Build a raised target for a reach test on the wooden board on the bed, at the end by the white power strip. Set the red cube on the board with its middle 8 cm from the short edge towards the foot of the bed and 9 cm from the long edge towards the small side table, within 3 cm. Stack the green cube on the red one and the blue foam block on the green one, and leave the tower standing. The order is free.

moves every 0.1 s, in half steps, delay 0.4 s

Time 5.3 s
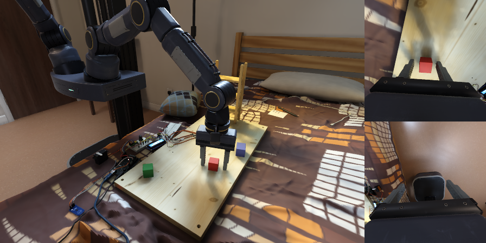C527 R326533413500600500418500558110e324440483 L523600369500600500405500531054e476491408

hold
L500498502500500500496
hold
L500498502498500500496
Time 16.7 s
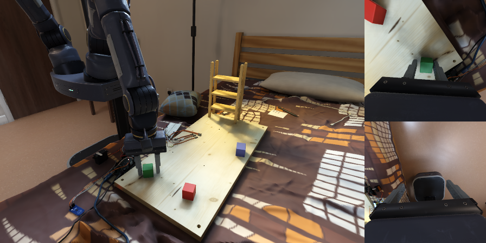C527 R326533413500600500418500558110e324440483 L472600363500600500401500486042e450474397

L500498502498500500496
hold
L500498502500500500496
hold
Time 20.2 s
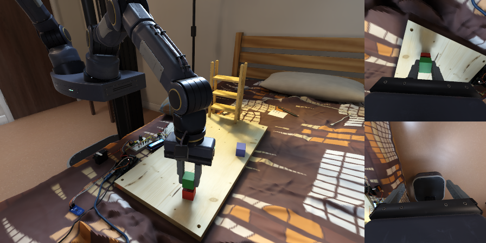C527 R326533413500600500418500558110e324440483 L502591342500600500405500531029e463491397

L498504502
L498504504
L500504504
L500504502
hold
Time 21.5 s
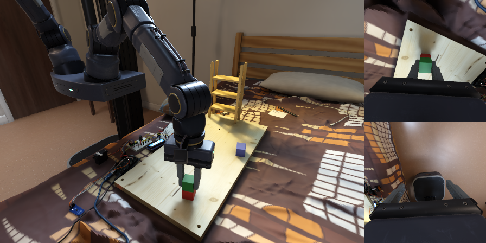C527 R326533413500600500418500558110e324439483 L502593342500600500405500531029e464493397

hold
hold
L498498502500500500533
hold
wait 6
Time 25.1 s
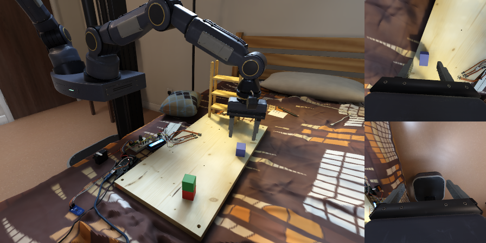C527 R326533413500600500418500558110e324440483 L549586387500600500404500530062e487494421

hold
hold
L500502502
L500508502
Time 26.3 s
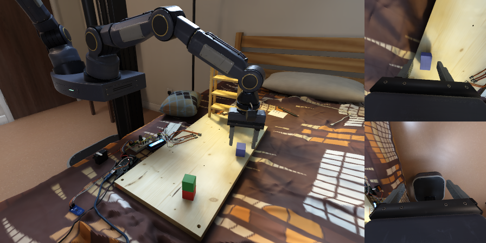C527 R326533413500600500418500558110e324440483 L549596388500600500405500530062e488499420

hold
hold
L500498502498500500497
L498498502498500500496
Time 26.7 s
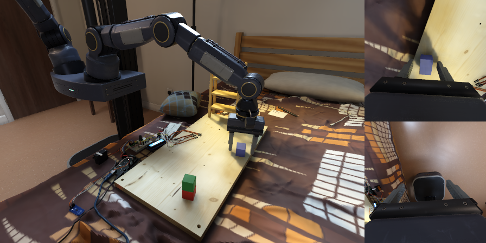C527 R326533413500600500418500558110e324440483 L549600388500600500405500531062e489503420

L498498502500500500508
L500498502500500500508
L500498502500500500497
hold
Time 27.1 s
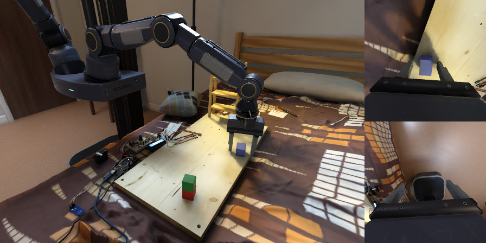C527 R326533413500600500418500558110e324440483 L549600388500600500405500531061e489503420

hold
L498498502500500500508
hold
hold
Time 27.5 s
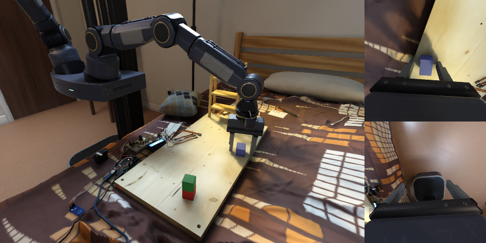C527 R326533413500600500418500558110e324440483 L549600388500600500405500531058e489503420

L500498502500500500497
hold
hold
L500498502500500500497
hold
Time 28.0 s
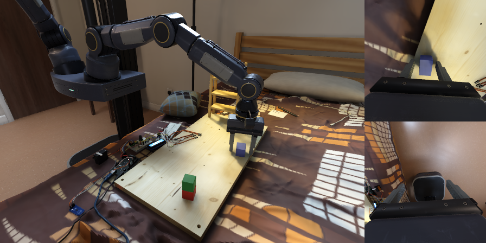C527 R326533413500600500418500558110e324440483 L549600388500600500405500531056e489503420

L498498502500500500497
hold
L498498502500500500497
hold
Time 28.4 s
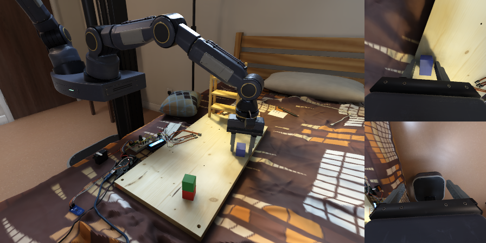C527 R326533413500600500418500558110e324440483 L550600388500600500405500531049e489504420

L500498502498500500497
hold
L500498502500500500497
hold
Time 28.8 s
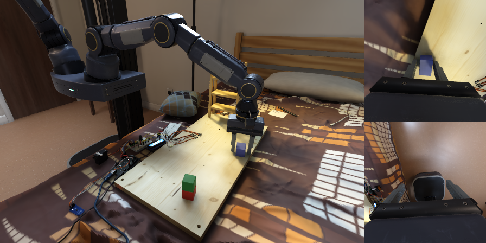C527 R326533413500600500418500558110e324440483 L549600388500600500405500531043e489503420

L498498500500500500497
hold
L498498502500500500497
hold
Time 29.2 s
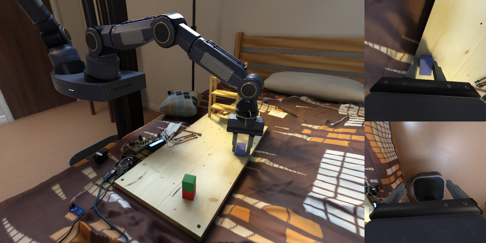C527 R326533413500600500418500558110e324440483 L549600388500600500405500531037e489504420

L500498502500500500497
hold
L500498502500500500497
hold
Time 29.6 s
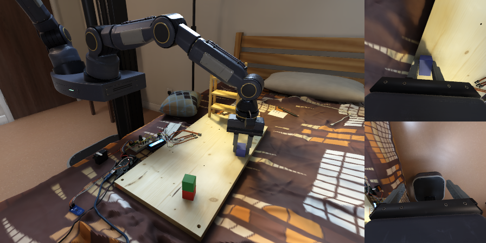C527 R326533413500600500418500558110e324440483 L549600388500600500405500531031e489504420

L498498502500500500497
hold
L498498502498500500497
hold
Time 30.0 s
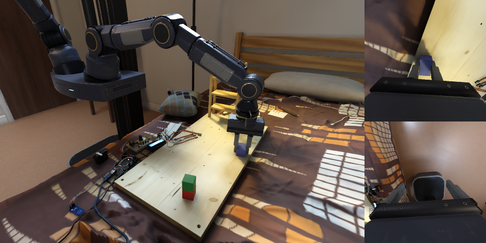C527 R326533413500600500418500558110e324440483 L549600388500600500405500531026e489504420

hold
hold
L500498502500500500497
L500498502500500500496
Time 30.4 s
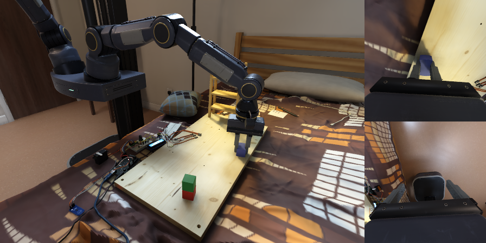C527 R326533413500600500418500558110e324440483 L549600388500600500405500531022e489503420

hold
hold
L498494502
L498488500
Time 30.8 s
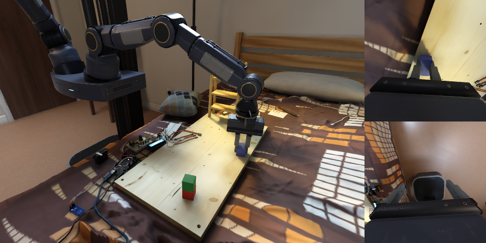C527 R326533413500600500418500558110e324440483 L549600388500600500405500531020e489504420

L498476498
L496468498
L491460495
L485454487
L476448478
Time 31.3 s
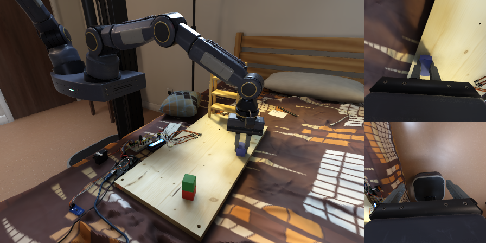C527 R326533413500600500418500558110e324440483 L549599387500600500405500531019e489502420

L467446469
L458450462
L451452454
L445456449
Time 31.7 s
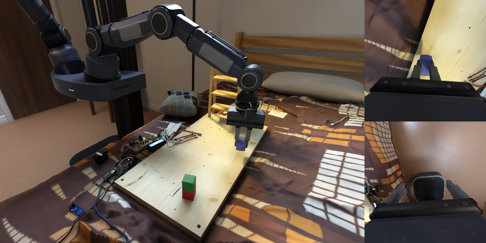C527 R326533413500600500418500558110e324440483 L547591385500600500405500531019e486493419

L439460446
L434468442
L432474436
L432482436
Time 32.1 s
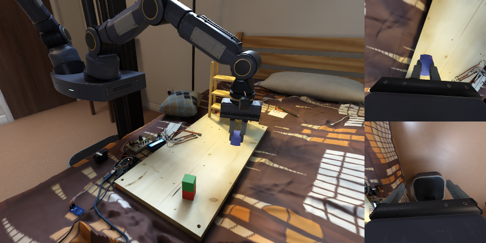C527 R326533413500600500418500558110e324440483 L537580375500600500405500531019e480484415

L432486438
L434492442
L436498444
L443506447
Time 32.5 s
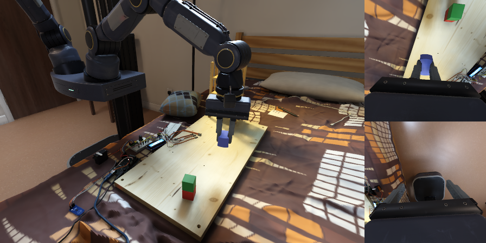C527 R326533413500600500418500558110e324440483 L525575364500600500405500531019e472479410

L449512453
L456520462
L463524469
L476526480500502500500
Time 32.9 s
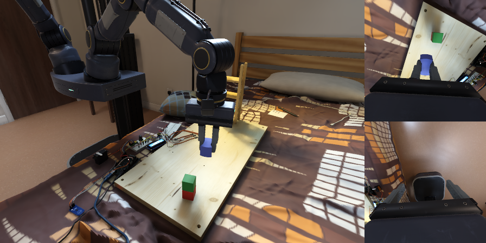C527 R326533413500600500418500558110e324440483 L511574351500600500405500531019e466480404

L487526487
L493520495
L496512498
L500504502
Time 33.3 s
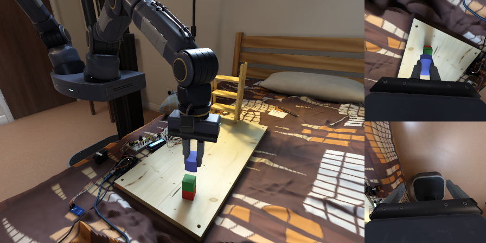C527 R326533413500600500418500558110e324440483 L503579343500600500405500531019e463484400

hold
L500498502
hold
hold
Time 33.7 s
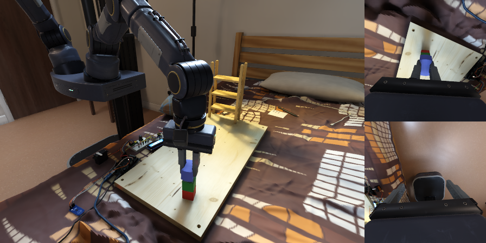C527 R326533413500600500418500558110e324440483 L502583342500600500405500531019e463486399

L498500502
L500504502
L500506502
L500504502
L498502502
L498502502
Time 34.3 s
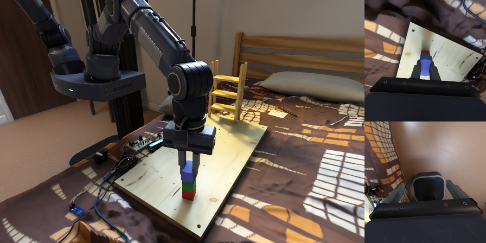C527 R326533413500600500418500558110e324440483 L502583342500600500405500531019e463487398

L500502502
hold
L500500502
hold
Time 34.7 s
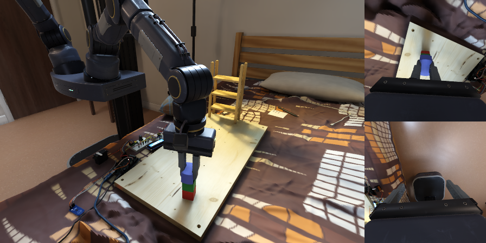C527 R326533413500600500418500558110e324440483 L502585342500600500405500531019e463488398

L498500502
L498500502
hold
L500500502
hold
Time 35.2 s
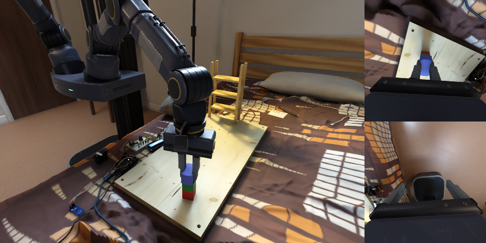C527 R326533413500600500418500558110e324440483 L502585341500600500405500531019e463488398

hold
L500498502
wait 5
L498498502500500500503
hold
L500498502500500498507
hold
L500496502500500500503
hold
L498498502498500500505
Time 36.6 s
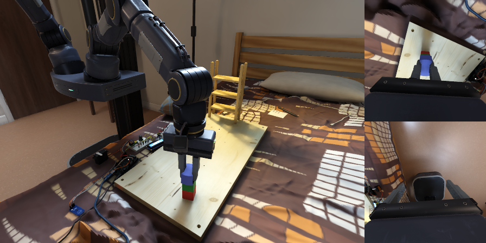C527 R326533413500600500418500558110e324440483 L502585341500600500405500531026e463488398

hold
L500498502500500500515
hold
hold
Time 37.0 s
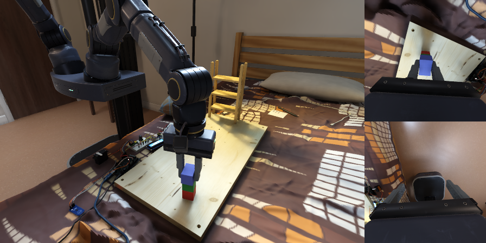C527 R326533413500600500418500558110e324440483 L502585342500600500405500531035e463488398

hold
L498496502500500500520
hold
hold
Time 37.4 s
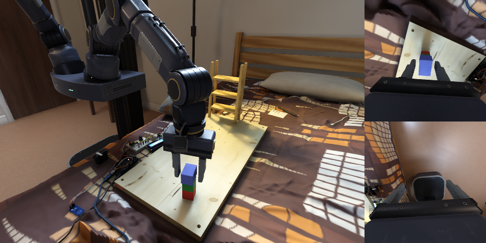C527 R326533413500600500418500558110e324440483 L502586341500600500405500531050e463488398

hold
L500498502
hold
hold
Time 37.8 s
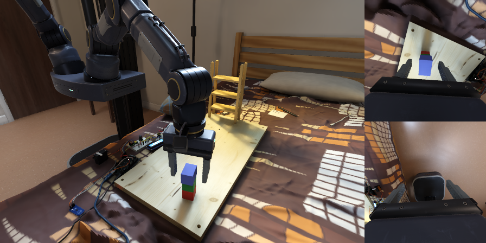C527 R326533413500600500418500558110e324440483 L502585341500600500405500531070e463488398

hold
L498492502498500500508
L498482502498500500515
L500466502
L500454502500500500517
L498440504
L499428506500500500507
L497418512
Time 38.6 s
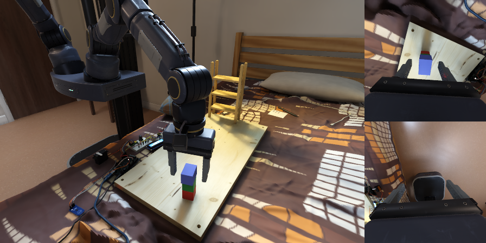C527 R326533413500600500418500558110e324440483 L502583341500600499405500531082e463486399

L494414519500500500508
L487412535
L483422552500500500503
L478434566
